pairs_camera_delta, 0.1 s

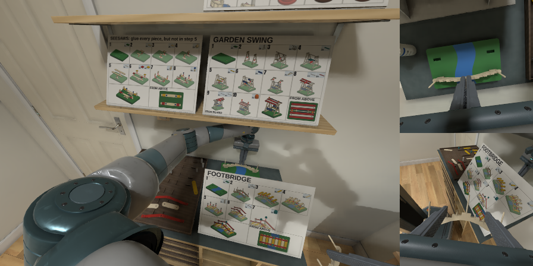R 317 347 343, -53 29 80, 66 -44 60, 99. L 252 177 862, 0 82 58, -98 -12 18, 3. Base. Head 42 36. Camera 746, 0 -81 -59

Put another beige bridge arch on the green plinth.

R: position x=+0 y=+0 z=+0 grip=-4 | L: position x=+1 y=+0 z=+1 grip=-2 | base forward=+0 left=+0 turn_left=+0.0
